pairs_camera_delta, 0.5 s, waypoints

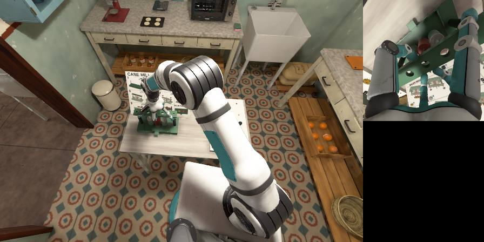R -149 -48 935, -2 48 88, 8 -87 48, 44, tips 0 -31 133, 101 -34 139, 16 25 133, -16 25 133, -96 -33 141. Base. Camera 925, 0 -50 -87

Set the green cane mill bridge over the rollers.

position x=+0 y=+17 z=+30 rotation rx=+0.4 ry=-0.4 rz=+0.2 grip=-14 thumb thumb_x=+0 thumb_y=+14 thumb_z=-9 index index_x=+0 index_y=+1 index_z=+1 middle middle_x=+0 middle_y=-14 middle_z=-8 ring ring_x=-3 ring_y=-15 ring_z=-6 little little_x=+3 little_y=+3 little_z=+2 | base forward=+0 left=+0 turn_left=+0.0
